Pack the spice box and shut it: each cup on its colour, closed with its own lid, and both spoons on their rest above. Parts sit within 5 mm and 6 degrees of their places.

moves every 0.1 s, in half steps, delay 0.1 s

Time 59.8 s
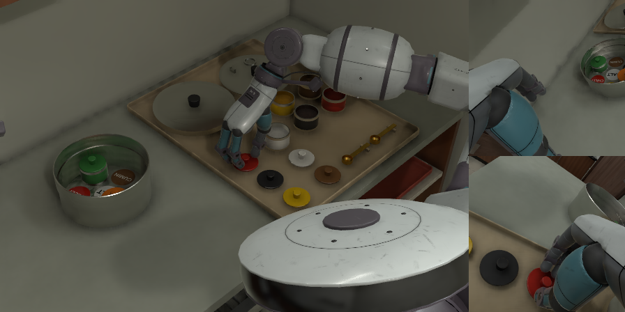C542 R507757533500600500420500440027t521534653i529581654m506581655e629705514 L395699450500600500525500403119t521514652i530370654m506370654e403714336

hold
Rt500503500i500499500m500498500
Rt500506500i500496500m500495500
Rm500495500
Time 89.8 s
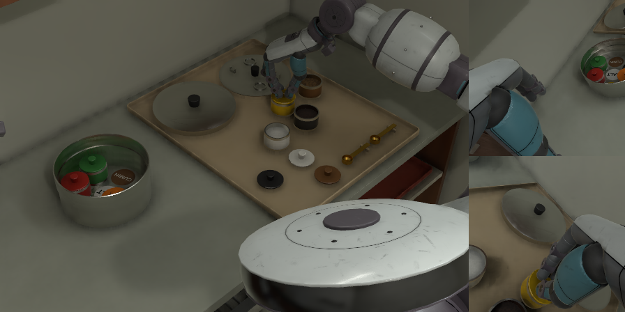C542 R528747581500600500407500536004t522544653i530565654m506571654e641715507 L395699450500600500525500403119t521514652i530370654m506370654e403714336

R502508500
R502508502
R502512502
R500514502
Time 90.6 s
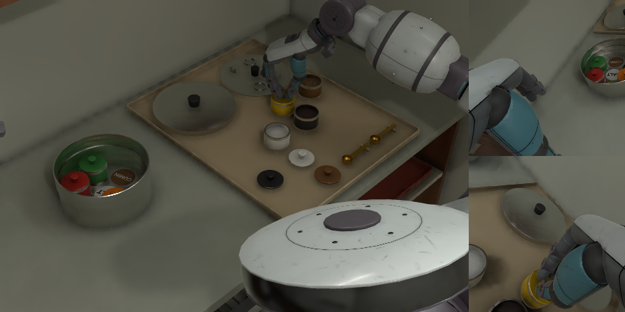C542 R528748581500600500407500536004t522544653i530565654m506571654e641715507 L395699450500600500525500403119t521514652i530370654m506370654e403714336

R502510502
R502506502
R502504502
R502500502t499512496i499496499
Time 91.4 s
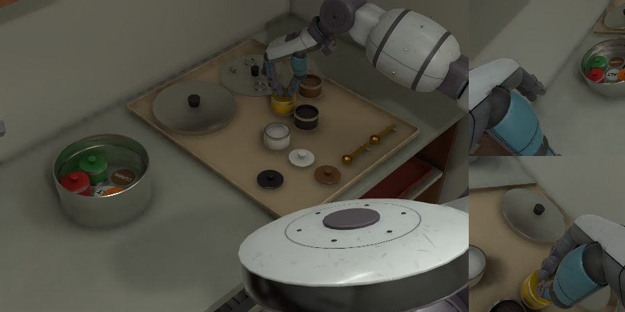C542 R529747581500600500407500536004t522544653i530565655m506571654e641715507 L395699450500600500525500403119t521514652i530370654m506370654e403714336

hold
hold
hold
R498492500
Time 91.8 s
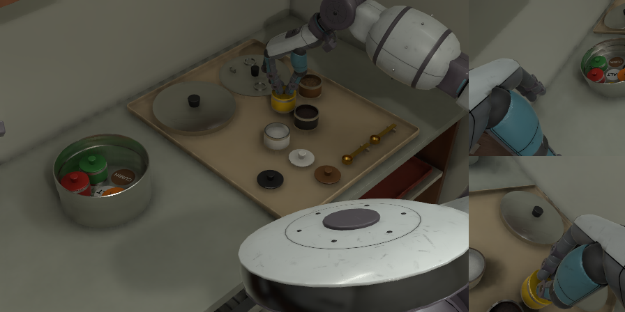C542 R529745581500600500407500536004t522544653i530565655m506571654e641715507 L395699450500600500525500403119t521514652i530370654m506370654e403714336

R498484498
R496474498
R496468498
R494456497
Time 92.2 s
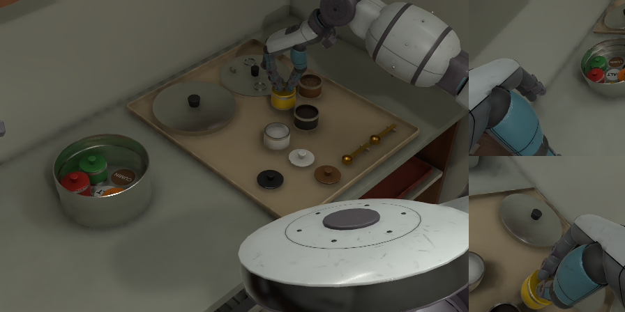C542 R528741581500600500407500536004t522544653i530565655m506571654e640715507 L395699450500600500525500403119t521514652i530370654m506370654e403714336

R494446497
R489436491
R480434482
R461442467500502500500
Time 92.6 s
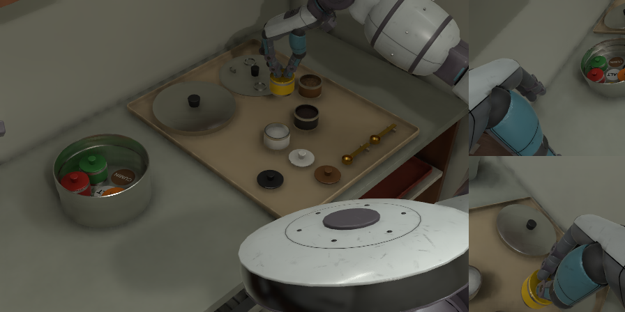C542 R526730579500600500407500536004t522544653i530565655m506571654e638712509 L395699450500600499525500403119t521514652i530370654m506370654e403714336

R445458456500504500500
R434478446500506500500
R430492442500506500500
R430498440500506500500
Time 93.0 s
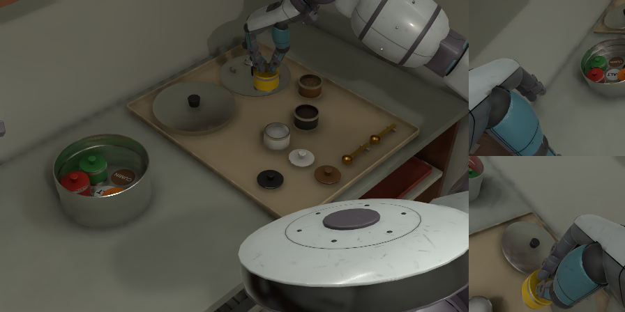C542 R515723570500600500408500539004t522544653i530565655m506571654e634707511 L395699450500600499525500403119t521514652i530370654m506370654e403714336

R430498442500506500500
R430498442500506500500
R428500444500506500500
R428500442500506502500
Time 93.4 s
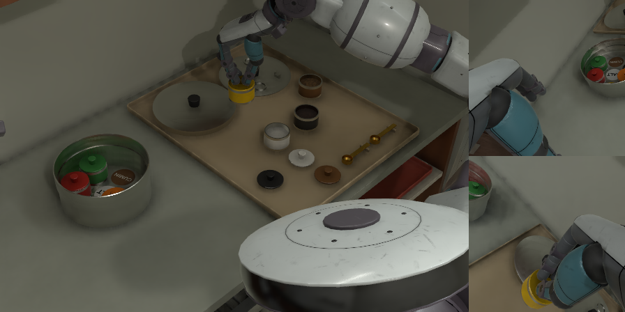C542 R503723560500600500409500542004t522544653i530565655m506571654e630702514 L395699450500600499525500403119t521514652i530370654m506370654e403713336

R428500440500506502500
R430500440500506502500
R428498444500506500500e452464519
R428500446500506500500
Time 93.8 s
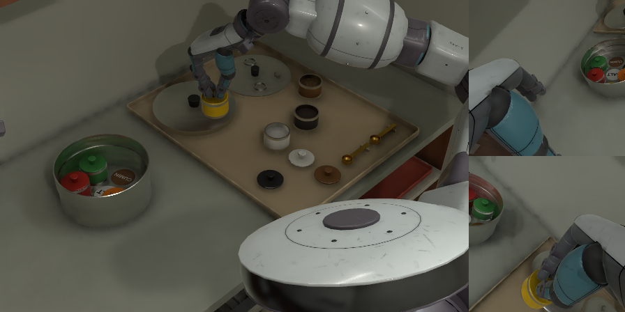C542 R489723548500600500411500546004t522544653i530565655m506571654e622694517 L395699450500600499525500403119t521514652i530370654m506370654e403713336

R428504444500506500500
R430500446500506502500
R430498444500506502500
R430500442500506502500
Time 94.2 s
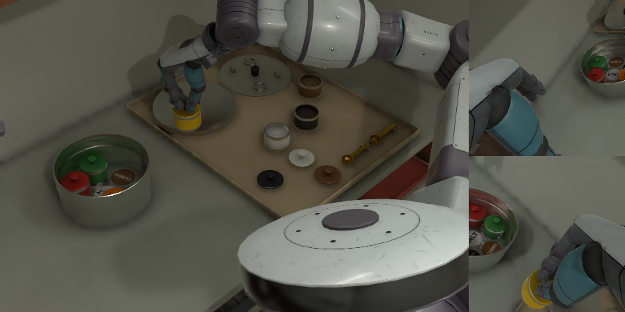C542 R474723537500600500414500550004t522544653i530565655m506571654e611685521 L395699450500600499525500403119t521514652i530370654m506370654e403714336

R428502442500506500500
R428504442500506500500e429460508
R428502442500506500500
R430500442500506502500
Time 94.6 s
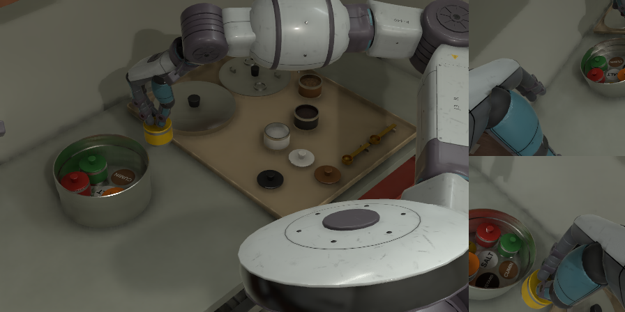C542 R458723523500600500416500554004t522544653i530565655m506571654e597676522 L395699450500600499525500403119t521514652i530370654m506370654e403714336

R430496442500506502500
R432498442500506500500
R432500444500506500500e418468495
R433502448500506500500
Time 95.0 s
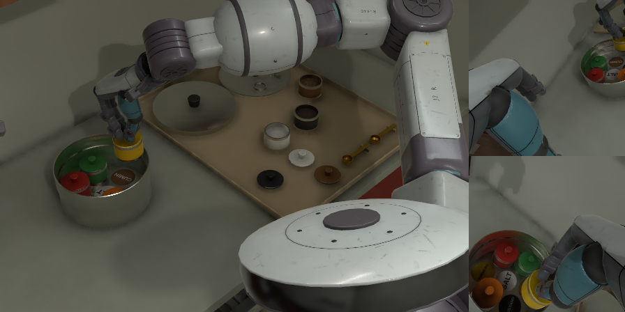C542 R444723511501600500419501558004t522544653i530565655m506571654e581667522 L395699450500600499525500403119t521514652i530370654m506370654e403714336

R437502449
R443500451502504502500
R451500456502504502500
R458498465500504502500
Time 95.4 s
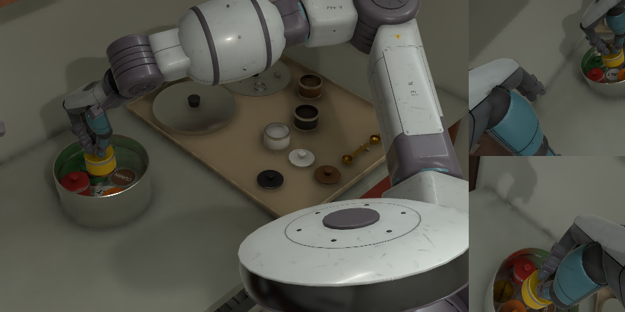C542 R431724501500600500421500561004t522544653i530565655m506571654e565661520 L395699450500600499525500403119t521514652i530370654m506370654e403713336

R465498474
R472500481500502500500e467496492
R479500486
R489500491500502500500
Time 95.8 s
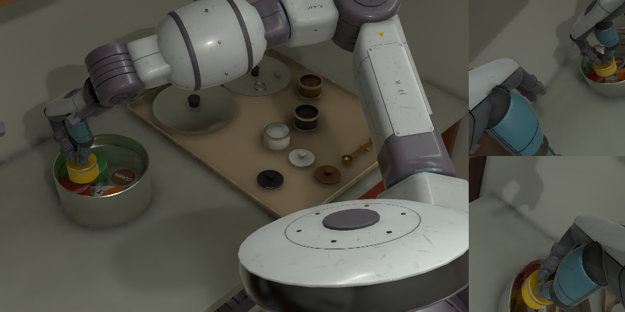C542 R425724496500600500422500562004t522544653i530565655m506571654e556658517 L395699450500600499525500403119t521514652i530370654m506370654e403714336

R496498498
Rt498511496m500492496
hold
hold
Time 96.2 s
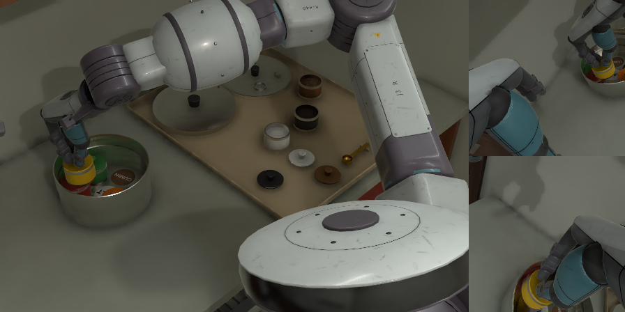C542 R424724495500600500422500563004t522544653i529565655m506571654e554658517 L395699450500600500525500403119t521514652i530370654m506370654e403714336

hold
hold
R502504498
R502510498
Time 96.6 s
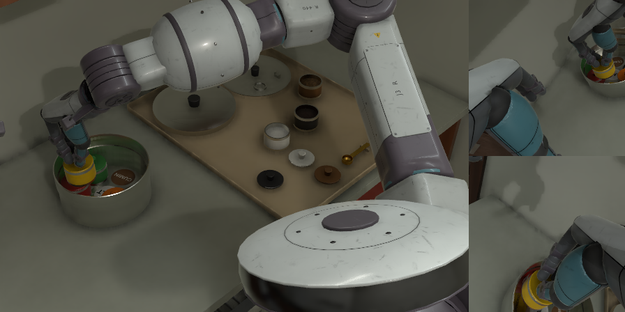C542 R424724495500600500422500563004t521544653i529565655m505571654e554658517 L395699450500600500525500403119t521514652i530370654m506370654e403714336

R504520498
R504528500
R502532500
R500532500
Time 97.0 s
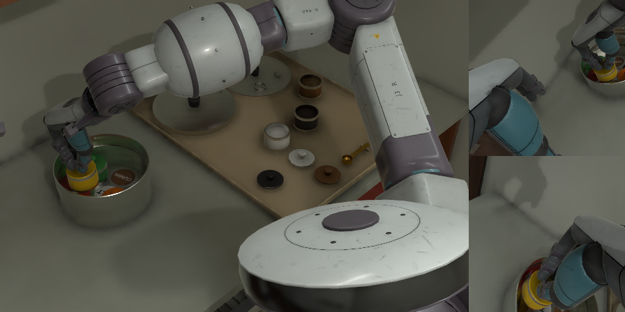C542 R425728495500600500422500563004t521544653i529565655m505571654e554659517 L395699450500600500525500403119t521514652i530370654m506370654e403714336

R500530498
R502528498
R502526500
R502524500
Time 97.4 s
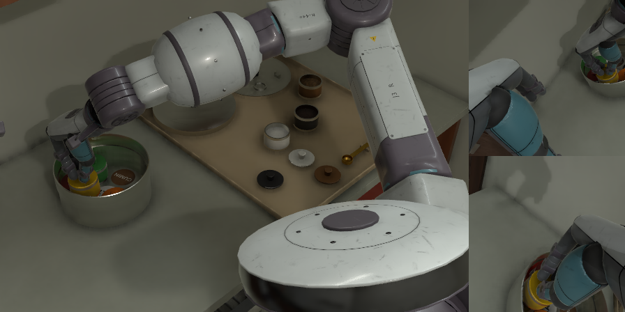C542 R425734495500600500422500563004t521544653i529565655m505571654e553661518 L395699450500600500525500403119t521514652i530370654m506370654e403714336

R500520500
R498516500e497512506
R498512500
R500508500
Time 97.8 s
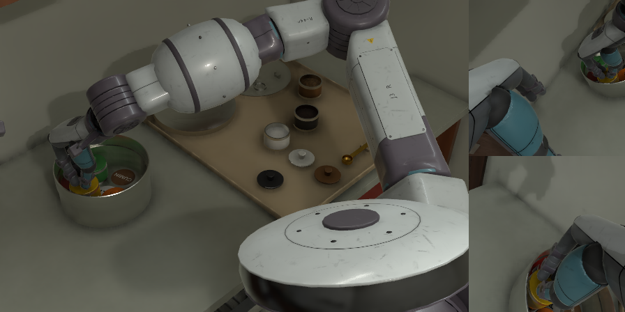C542 R424738495500600500422500563004t521544653i529565655m505571654e553663519 L395699450500600500525500403119t521514652i530370654m506370654e403714336

R502506500
hold
hold
hold
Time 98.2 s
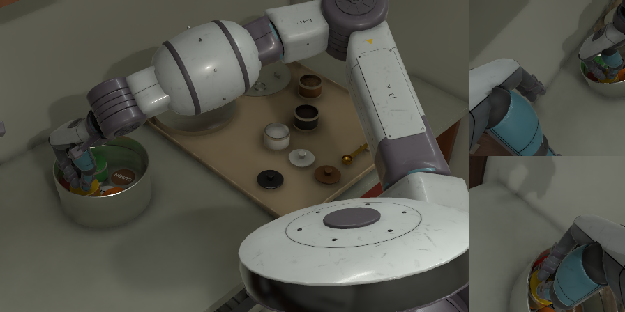C542 R425740495500600500422500563004t521544653i529565655m505571654e553664519 L395699450500600500525500403119t521514652i530370654m506370654e403713336

R500504500
R498510500
R498516498
R498518498
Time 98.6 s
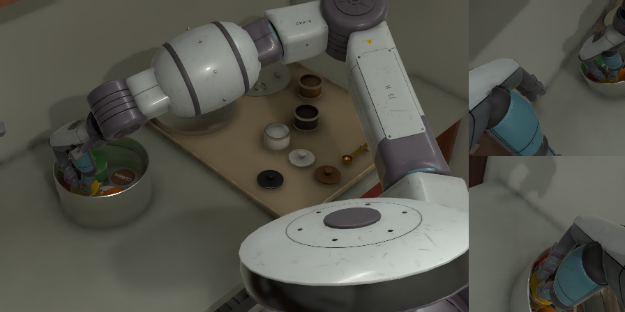C542 R424741495500600500422500563004t521544653i529565655m505571654e552664519 L395699450500600500525500403119t521514652i530370654m506370654e403713336

R500520498
R502520500
R502518500
R500514500
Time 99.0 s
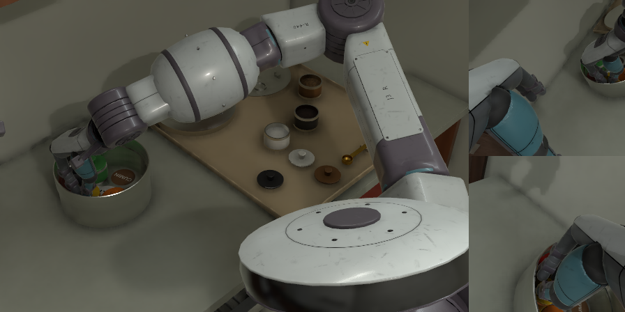C542 R425745495500600500422500563004t521544653i529565655m505571654e551665519 L395699450500600500525500403119t521514652i530370654m506370654e403713336

R500510500
R500510500
R500508500
R500506500
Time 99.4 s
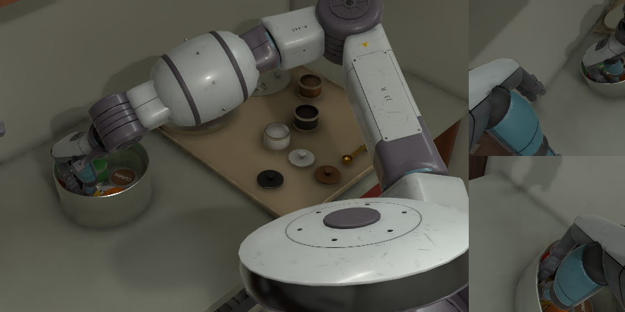C542 R424747495500600500422500563004t521544653i529565655m505571654e551666519 L395699450500600500525500403119t521514652i530370654m506370654e403713336

hold
hold
hold
Rt500506498i500498499m501496498
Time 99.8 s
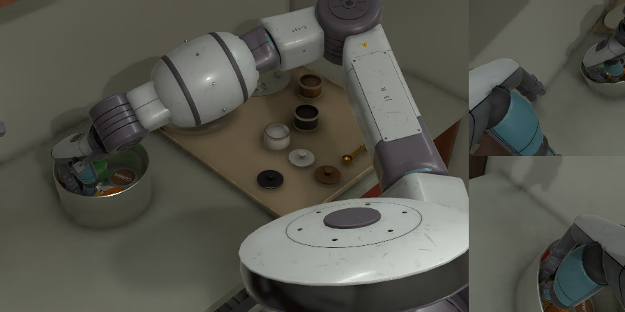C542 R424748495500600500422500563004t521544653i529565655m505571654e551667519 L395699450500600500525500403119t521514652i530370654m506370654e403713336

Rt500499500i500499500m500499500
Ri500501500m500501500
hold
R500500500t500500499i500502500m500501500
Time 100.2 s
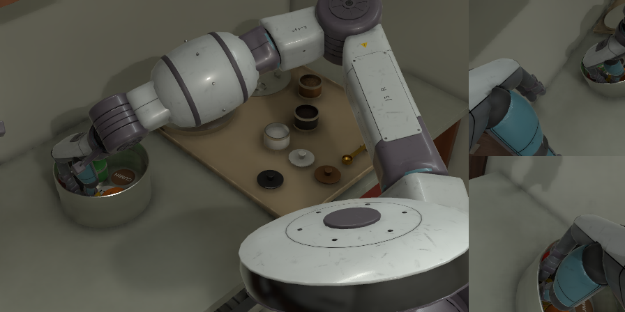C542 R424748495500600500422500563006t521542653i530565655m505572654e551667519 L395699450500600500525500403119t521514652i530370654m506370654e403713336

Rt500499500i500502500m500501500
Rt500495500i500507500m500505500
Rt500493500i500514500m500508499
Rt500495500i500513500m500506500
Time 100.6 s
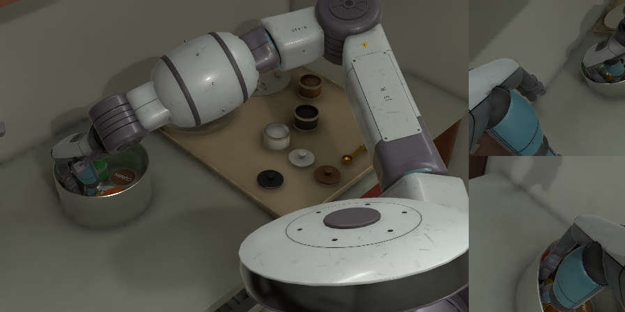C542 R424748495500600500422500563013t521539653i530569654m505575654e551667519 L395699450500600500525500403119t521514652i530370654m506370654e403713336

Rt500499500i500507500m501502500
Rt500502500i500501500
R500498500m500498500
R500496500
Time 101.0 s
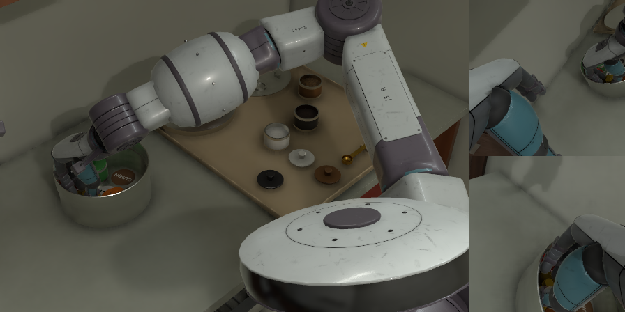C542 R424748495500600500422500563022t521537653i530579654m506579654e551667519 L395699450500600500525500403119t521514652i530370654m506370654e403713336

R500494500
R500494500
R500494500
R498490500
